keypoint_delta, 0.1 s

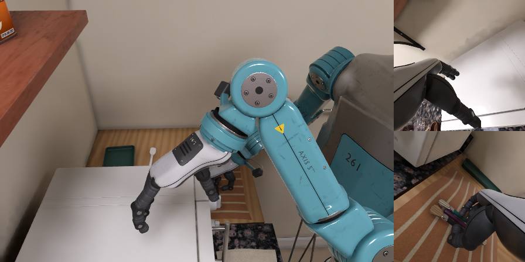R 68 778 713, 0 100 -2, -100 0 2, 13, tips 18 28 106, 18 67 108, 7 44 74. L -27 387 321, 0 100 0, 92 0 40, 96, tips 15 12 123, 21 -106 124, 4 -106 125. Base. Camera 1704, 0 60 80, 100 0 0

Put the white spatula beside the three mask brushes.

R493478506504501502495501502t500500500i500500500m500500499 B500500500
